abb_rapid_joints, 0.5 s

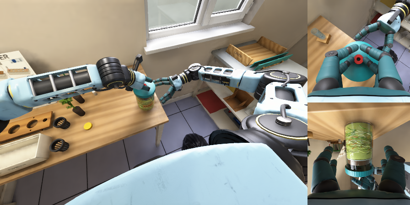R joints 58 70 -82 92 -25 58 -12, 456 -194 97, 5 92 -38, -100 6 1, 112, tips 19 -66 131, 19 66 131, -19 66 131, -19 -66 131. L joints 92 20 -92 108 -117 55 -45, 466 -121 191, 40 -54 -74, -80 -60 0, 1, tips 18 9 128, 19 -8 127, -19 -18 131, -19 18 131. Torso joints 732. Base. Camera 119 -28 559, 51 -20 -84, -37 -93 0
T_ROB_R: MoveAbsJ [58.3,69.9,-82.4,91.9,-25.5,58.1,-12.0], vmax, fine, tool0;
T_ROB_R: g_MoveTo 111.7;
T_ROB_R: Set_thumb [18.6,-66.3,131.0];
T_ROB_R: Set_index [18.6,65.8,131.3];
T_ROB_R: Set_middle [-18.6,66.2,131.1];
T_ROB_R: Set_ring [-18.6,-65.8,131.4];
T_ROB_L: MoveAbsJ [91.6,19.7,-92.3,108.1,-117.2,54.8,-45.3], vmax, fine, tool0;
T_ROB_L: g_MoveTo 0.9;
T_ROB_L: Set_thumb [18.5,9.2,128.5];
T_ROB_L: Set_index [18.6,-7.8,127.0];
T_ROB_L: Set_middle [-18.6,-17.9,130.7];
T_ROB_L: Set_ring [-18.6,17.5,130.7];
Set_torso [731.9];
Set_base [0.0,0.0,0.0];

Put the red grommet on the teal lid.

T_ROB_R: Set_thumb [18.6,-66.5,130.9];
T_ROB_R: Set_index [18.6,65.8,131.4];
T_ROB_R: Set_middle [-18.6,66.7,130.8];
T_ROB_R: Set_ring [-18.6,-65.7,131.4];
T_ROB_L: MoveAbsJ [91.6,19.6,-92.6,108.2,-117.7,54.7,-45.5], vmax, fine, tool0;
T_ROB_L: g_MoveTo 22.6;
T_ROB_L: Set_thumb [18.5,22.0,130.5];
T_ROB_L: Set_index [18.6,-22.0,130.6];
T_ROB_L: Set_middle [-18.6,-21.5,130.2];
T_ROB_L: Set_ring [-18.6,21.0,130.2];
